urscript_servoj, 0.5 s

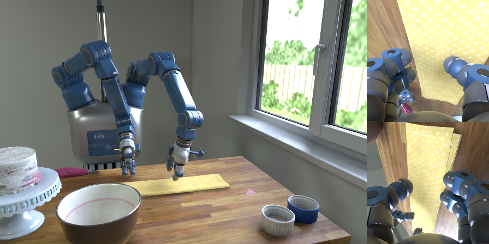R joints -33 77 -1 109 -134 56 -19, 484 80 60, 76 -1 -65, -65 1 -76, 35, tips 0 -30 115, 15 28 117, -15 28 117. L joints 4 70 -24 62 15 59 156, 550 250 54, -18 -22 -96, 98 -7 -17, 37, tips 0 32 116, 15 -28 117, -15 -28 117. Torso joints 359. Camera 1453 34 469, -94 26 -23, 26 96 1
servoj([-0.5754, 1.3411, -0.0245, 1.8992, -2.3387, 0.9734, -0.3337]) # right
rq_move(176) # right
set_thumb([0.000, -0.030, 0.115]) # right
set_index([0.015, 0.028, 0.117]) # right
set_middle([-0.015, 0.028, 0.117]) # right
servoj([0.0761, 1.2284, -0.4130, 1.0794, 0.2579, 1.0292, 2.7219]) # left
rq_move(173) # left
set_thumb([0.000, 0.032, 0.116]) # left
set_index([0.015, -0.028, 0.117]) # left
set_middle([-0.015, -0.028, 0.117]) # left
set_torso([0.359])

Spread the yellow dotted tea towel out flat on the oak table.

servoj([-0.5751, 1.3416, -0.0247, 1.8981, -2.3386, 0.9726, -0.3343]) # right
servoj([-0.0015, 1.2327, -0.6054, 1.1268, 0.0932, 0.8775, 2.7204]) # left
rq_move(176) # left
set_thumb([0.000, 0.030, 0.116]) # left
set_index([0.015, -0.029, 0.117]) # left
